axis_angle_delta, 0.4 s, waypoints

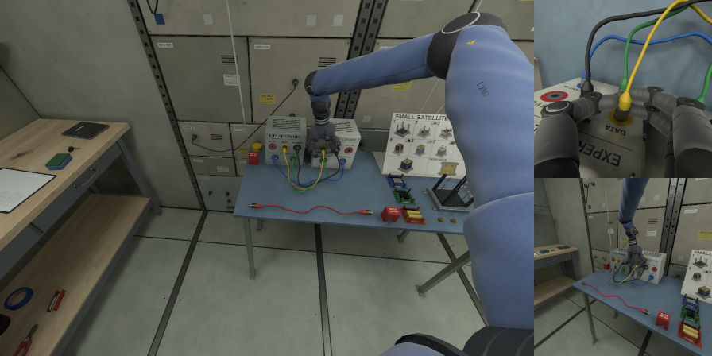R 915 -425 114, -2 -22 -98, 12 97 -22, 12, tips 0 -17 157, 15 16 159, -15 19 160. Base. Camera 134 -22 759, 71 -11 -70, -16 -99 -1

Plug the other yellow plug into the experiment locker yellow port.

position: 0.7 -0.2 0.0; rotation: 0.41 0.89 -0.18 0.1; gripper: 0.0; thumb: 0.0 1.4 -0.8; index: 0.0 -1.2 -0.6; middle: 0.0 -1.5 -0.7
base: 0.0 0.0 0.0
